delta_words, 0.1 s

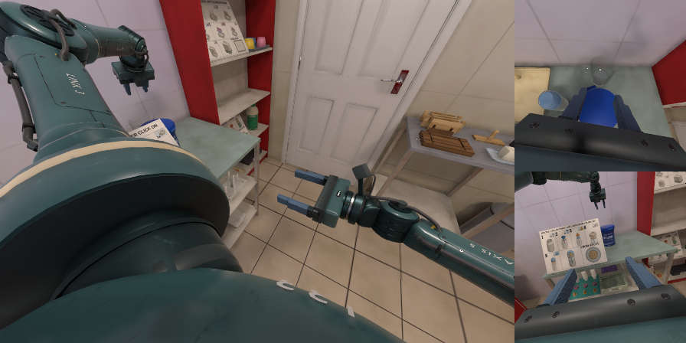R 86 313 293, -83 12 55, 55 -3 84, 88. L -468 211 708, -50 74 45, 69 4 72, 49. Base. Head 50 42. Camera 539, 0 67 74, 100 0 0

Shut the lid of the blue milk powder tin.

done
